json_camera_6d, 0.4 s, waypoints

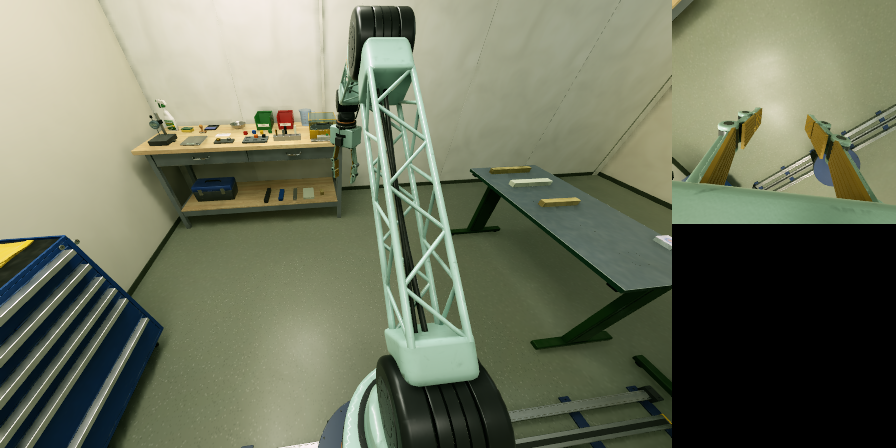R 42 -244 1133, -1 77 64, 81 38 -45, 87. Base. Camera 877, 0 -77 -64
{"arm": {"position": [0.042, -0.244, 1.133], "rotation": [0.585, -0.518, 0.624, 0.811, 0.380, -0.445], "gripper": 0.087}, "base": [0.000, 0.000, 0.000]}

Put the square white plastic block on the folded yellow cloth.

{"arm": {"position": [0.042, -0.244, 1.134], "rotation": [0.585, -0.522, 0.620, 0.811, 0.375, -0.449], "gripper": 0.087}, "base": [-0.019, -0.033, -0.037]}
